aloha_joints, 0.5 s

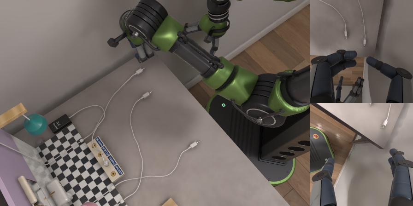R joints -23 -15 118 19 -110 30, 375 -61 867, 43 18 -88, 90 -14 41, 126, tips 0 -75 146, 12 74 147, -12 74 147. L joints -17 10 105 17 -78 155, 540 44 944, 0 0 -100, 71 -70 0, 20, tips 0 19 130, 12 -18 130, -12 -18 131. Torso joints 683. Camera 379 499 1684, 9 -37 -92, -98 -20 -2
[-0.303, 0.169, 1.826, 0.302, -1.364, 2.704, 0.16, 0.000, 0.019, 0.130, 0.012, -0.018, 0.130, -0.012, -0.018, 0.131, -0.403, -0.260, 2.059, 0.329, -1.924, 0.523, 1.00, 0.000, -0.075, 0.146, 0.012, 0.074, 0.147, -0.012, 0.074, 0.147, 0.683]

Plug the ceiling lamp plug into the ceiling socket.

[-0.310, 0.191, 1.798, 0.307, -1.356, 2.739, 0.16, 0.000, 0.019, 0.130, 0.012, -0.018, 0.130, -0.012, -0.018, 0.131, -0.403, -0.260, 2.059, 0.329, -1.924, 0.523, 1.00, 0.000, -0.075, 0.146, 0.012, 0.074, 0.147, -0.012, 0.074, 0.147, 0.683]
